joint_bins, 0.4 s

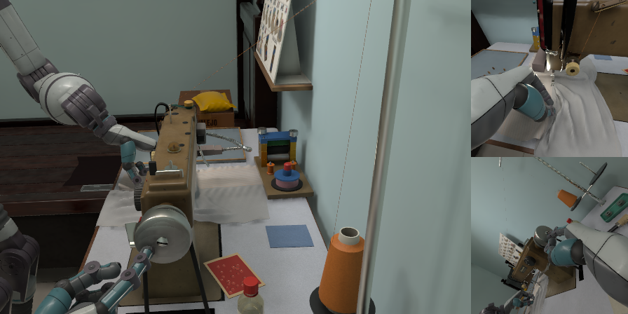R joints 18 17 41 67 101 -98 -3, 525 -464 132, -2 100 8, 100 2 2, 0, tips 44 96 117, 48 138 148, 7 50 81. L joints 15 30 -49 118 -9 -70 100, 491 8 20, 18 -46 -87, -87 -49 8, 0, tips 22 -46 153, 25 -67 154, 9 -54 91. Torso joints 557. Base. Camera 751 -984 547, -3 91 -41, 100 3 -2

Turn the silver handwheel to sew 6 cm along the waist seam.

144 130 120 125 124 135 137 1 128 128 128 125 123 128 128 128 128 127 129 128 129 128 129 128 0 128 128 128 128 128 128 128 128 128 128 128 128 128
